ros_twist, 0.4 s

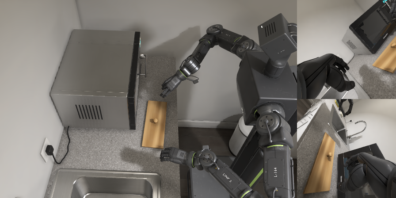R 454 -160 1046, 46 -10 -88, 54 82 19, 45, tips 12 11 105, 20 68 105, 6 68 105, -8 34 55, -18 33 50. L 444 226 1063, 44 -16 -88, -83 30 -47, 32, tips 13 -17 105, 18 -62 105, 3 -62 105, -10 -62 102, -23 -64 92. Camera 523 769 2133, 2 -63 -78, -100 -4 1

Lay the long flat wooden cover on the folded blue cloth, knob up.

right_twist: {linear: {x: -0.053, y: -0.110, z: 0.049}, angular: {x: 0.00, y: 0.00, z: 0.00}}
right_gripper: {position: 0.044}
right_thumb: {thumb_x: 0.000, thumb_y: 0.000, thumb_z: 0.000}
right_index: {index_x: 0.000, index_y: 0.000, index_z: 0.000}
right_middle: {middle_x: 0.000, middle_y: 0.000, middle_z: 0.000}
right_ring: {ring_x: 0.000, ring_y: 0.000, ring_z: 0.000}
right_little: {little_x: 0.000, little_y: 0.000, little_z: 0.000}
left_twist: {linear: {x: 0.000, y: -0.001, z: 0.000}, angular: {x: 0.00, y: 0.00, z: 0.00}}
left_gripper: {position: 0.032}
left_thumb: {thumb_x: 0.000, thumb_y: 0.000, thumb_z: 0.000}
left_index: {index_x: 0.000, index_y: 0.000, index_z: 0.000}
left_middle: {middle_x: 0.000, middle_y: 0.000, middle_z: 0.000}
left_ring: {ring_x: 0.000, ring_y: 0.000, ring_z: 0.000}
left_little: {little_x: 0.000, little_y: 0.000, little_z: 0.000}
